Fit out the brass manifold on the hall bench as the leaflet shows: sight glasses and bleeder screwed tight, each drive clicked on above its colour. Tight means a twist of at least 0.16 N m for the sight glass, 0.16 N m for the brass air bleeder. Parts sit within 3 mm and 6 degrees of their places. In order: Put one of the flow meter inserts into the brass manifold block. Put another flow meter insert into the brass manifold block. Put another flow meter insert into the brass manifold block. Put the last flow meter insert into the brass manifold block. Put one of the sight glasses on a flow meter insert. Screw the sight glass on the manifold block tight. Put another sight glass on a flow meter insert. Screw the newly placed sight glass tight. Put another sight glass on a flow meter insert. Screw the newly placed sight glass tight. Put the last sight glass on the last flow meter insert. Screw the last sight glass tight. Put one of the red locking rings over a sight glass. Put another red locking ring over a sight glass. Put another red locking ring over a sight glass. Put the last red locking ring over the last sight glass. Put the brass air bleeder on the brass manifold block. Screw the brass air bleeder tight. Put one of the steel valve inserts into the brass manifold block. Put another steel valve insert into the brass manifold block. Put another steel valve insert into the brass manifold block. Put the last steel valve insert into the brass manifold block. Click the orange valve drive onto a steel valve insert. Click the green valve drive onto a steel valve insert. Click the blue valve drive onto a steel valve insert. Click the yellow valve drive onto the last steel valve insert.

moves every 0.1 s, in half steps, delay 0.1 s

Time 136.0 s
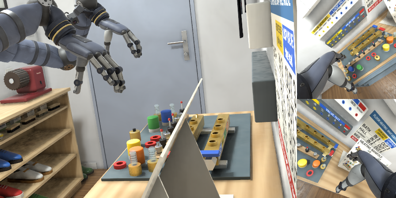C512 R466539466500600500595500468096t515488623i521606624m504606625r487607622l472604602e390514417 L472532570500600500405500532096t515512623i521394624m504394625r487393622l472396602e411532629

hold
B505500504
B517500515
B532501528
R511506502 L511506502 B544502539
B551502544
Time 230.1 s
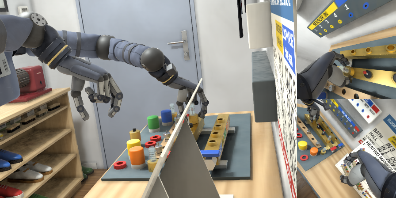C512 R467550447500600501600500509040t515519624i524574625m507574625r490540566l478539559e395501378 L525583535501600499408500460037t514479624i524427626m506427625r490460566l479461559e458525596

L499500498501402502500t501495501i500507500m500505501e519508403
L497502500501422502500t501489501m500511501
L497500500501448502500t500490500i500507499m500507500
L497500502t500501499i500506499m500506499
L497502502501504502500t501495498i499503499m499504498
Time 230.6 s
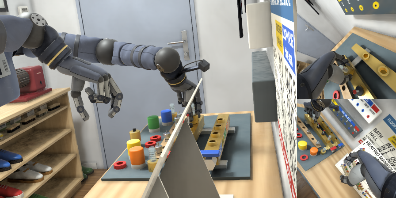C512 R467550447500600501600500509040t515519624i524574625m507574625r490540566l478539559e395501378 L525583535500600499456500410026t514474625i524434625m507432627r490460566l479461559e462527575

L498502501501526502500t501489497i499504499m499507497r500500497l500500498
L498500501500548500500t501483496i499505499m499507497l501500497
L498500501500574500500r500500497e491490574
L500500503500592500500r500500497l501499497
L500500503500598500500i499506498r500500497
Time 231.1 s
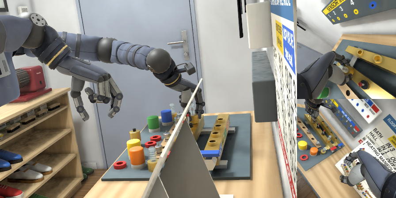C512 R467550447500600501600500509040t515519624i524574625m507574625r490540566l478539559e395501378 L525583535500600500422500438023t516473624i524436625m506434625r490460563l479461557e461527584

L500502503500598500500t499486496r500500497l500500498e476484584
L500502503500598500500r500500497l500500498
L501500504498596501500
L501500504498586501500e483482543
L501500504500578500500t497486496r500499498l500499498e489472531
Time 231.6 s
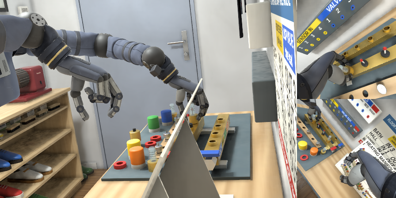C512 R467550447500600501600500509040t515519624i524574625m507574625r490540566l478539559e395501378 L525583535499600500403499524023t517473624i524436625m506434625r490460558l479460553e455523605

L501500504499574498500
L504500505497568500500
L504500505497566500500r499499499l500499499
L505500504500568500500
L505500504500570500500
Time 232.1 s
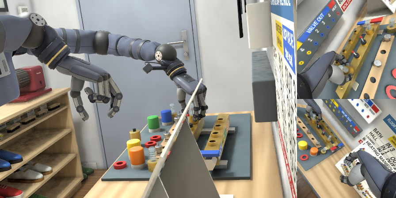C512 R466550447500600501600499509040t515519624i524574625m507574625r490540566l478539559e395501378 L525583535500600500439500579023t516473624i524435625m506434625r490458556l478459551e454520608

L505500504499572498500t497486496r500498499
L505500504499580498500
L507502502500588500500
L506502501500578500500t496487496m501508497
L506500501500558500500t496489498i499506499m500507498
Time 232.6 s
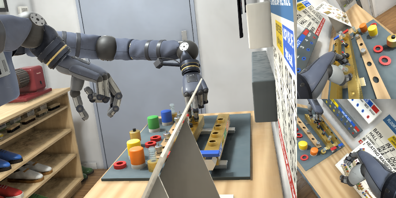C512 R466550447501600501600499509040t515519624i524574625m507574625r490540566l478539559e395501378 L525583535500600500509500600023t516473624i524435625m506433625r490457556l478459551e459525593

L504500499500526500500t498495499i500502499m500503499
L504500499500492500500t500501500i500499500m499500500
L506500501500458500500t500501500i500498500m499498500
L504500502500428500500t500502500i500497500m500497500e471506595
L501500502499416498500t500503500i499496500m500496500
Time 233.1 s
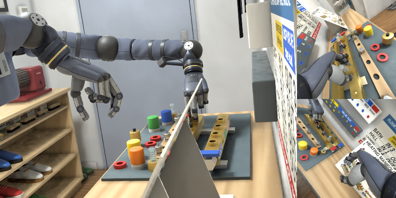C512 R467550447500600501600500509040t515519624i524574625m507574625r490540566l478539559e395501378 L525583535500600501505499600028t517475624i525432625m505432626r490457556l478459551e460525589

L500500500497420500500t499505500i499495500m500495500r500502504l500501501
L499498498497424500500i499495500l500502505
L499498498499426498500t499502500i500497500r500502507l500501504e487474540
L499498498499430498500t499501500m501500500r500500504l501501506
L499500498498432501500r500500503
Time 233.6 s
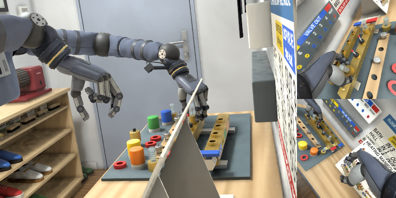C512 R467550447500600501600500509040t515519624i524574625m507574625r490540566l478539559e395501378 L525583535500600501436500577038t516479624i524426625m506426626r490459562l478460555e454522607

L500500500498430501500r500500502l501500504
L500500500500426500500r500500502l500500502
L502498499500422500500r500500502
L502500499500412500500
L500500500500402500500r500501501
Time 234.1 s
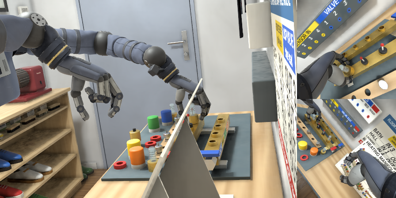C512 R467550447500600501600500509040t515519624i524574625m507574625r490540566l478539559e395501378 L525583535500600500402500517038t515480624i524426625m507427626r490459565l479461560e454521606

L500500500503398500500
L502500499503396500500
L499502498501398502500e526512402
L497502500501402502500t500495500i500505500m500506500
L497498500501420502500t500492500i500509500m500508500
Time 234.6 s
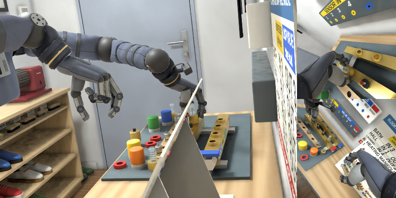C512 R467550447500600501600500509040t515519624i524574625m507574625r490540566l478539559e395501378 L525583535501600499429500429038t515480624i524426625m507427626r490460566l479461560e460526587

L496500501501444502500t500495499i499502500m500503499
L498500501501472502500t501491498i499503499m500503498r500500497l500500498
L500502500501492502500t501488497i499503499m499504498l501500497
Lr500500497
L500500503t502488497r500500497l501499497
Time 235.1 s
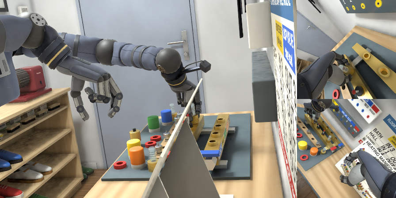C512 R467550447500600501600500509040t515519624i524574625m507574625r490540566l478539559e395501378 L525583535500600500458500409026t514474624i523433625m506433625r490460563l479461557e462528573

Li500503499m500504498r500500497
Lt502487497i500505499m500506498r500500497l500500498
L501500504500502500500r500500497l500500498
L502500503500510500500l500500498
L501500502500528500500t502486497m500505499r500499498l500499498
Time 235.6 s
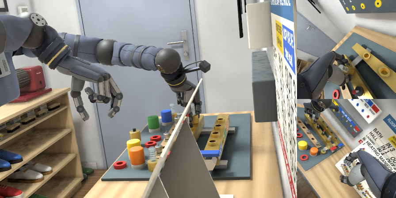C512 R467550447500600501600500509040t515519624i524574625m507574625r490540566l478539559e395501378 L525583535500600500456500410025t514474624i524434625m506434624r490460559l479460554e462528574

L501500502500546500500l500499498e496490551
L502500503498570501500r500499499
L502500503498590501500
L501500502500598500500r499499499l500499499e480482590
L501500502500600500500
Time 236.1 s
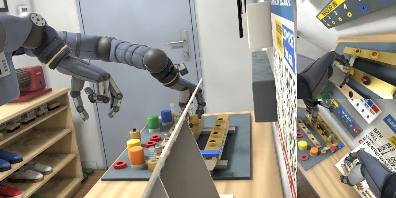C512 R466550447500600501600500509040t515519624i524574625m507574625r490540566l478539559e395501378 L525583535500600500413500451025t515474624i524434625m506434625r490459557l478459551e460526589

L501502502500600500500
L501502502500598500500i499504499m500504499r500498499
L501500502498588501500e481482547
L501502502497580500500e490474530
L500502500499576498500
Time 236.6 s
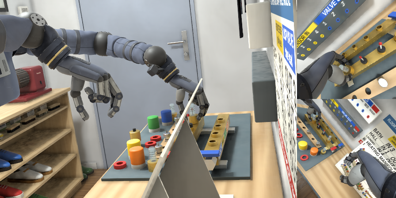C512 R467550447500600501600500509040t515519624i524574625m507574625r490540566l478539559e395501378 L525583535499600501407499536025t516473624i523433625m506434625r490457556l478458551e454521606

L502500499499570498500t499487497
L502500499497566500500
L502500499498566501500
L502500499500570500500
L502500499499570498500e513534460
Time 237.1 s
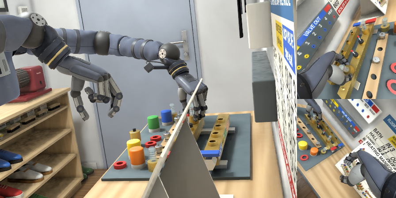C512 R467550447500600501600500509040t515519624i524574625m507574625r490540566l478539559e395501378 L525583535500600501448499585025t516473624i523433625m506434625r490457556l478458551e454521607

L502500499500578500500t498487496e518536438
L503502500500588500500
L502502499498580501500
L502502499498564501500t497489497i499506498
L500500500500534500500t499495499i500503499m500502499
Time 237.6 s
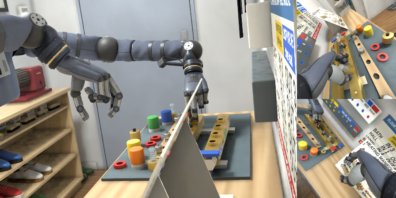C512 R467550447500600501600500509040t515519624i524574625m507574625r490540566l478539559e395501378 L525583535500600500518500598024t516473624i523432625m506434625r490457556l478458551e460526589

L499500498500500500500t501500500i500499500m500499500
L500500500503464500500t500501500i500498500m500498500
L501500502503434500500t500502500i500497500m500497500
L498500501500422500500t500503500i500496500m500496500e467502595
L497500500497420500500t501503500i500496500m500496500
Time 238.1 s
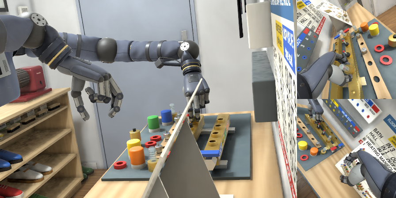C512 R467550447500600501600500509040t515519624i524574625m507574625r490540566l478539559e395501378 L525584535500600501492499600030t515476624i524430625m506431625r490457556l478458551e459527593

L499498498497420500500t500503500m500497500
L499500498499424498500i500499500m500498500r500501502l500501501
L500498500499428498500t499502500r500502506l501502505
L500500500498430501500r500502504l500502504e494492515
L500500500498428501500r500502506l501501506
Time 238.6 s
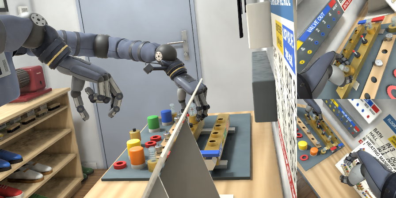C512 R467550447500600501600500509040t515519624i524574625m507574625r490540566l478539559e395501378 L525583535500600500428500570037t515479624i524426625m506427625r490458560l478460554e453524608

L500500500500422500500r500501505
L502498499500418500500l501500504
L502498499500410500500r500500502l500500502
L502500499501402502500
L500502497503398500500
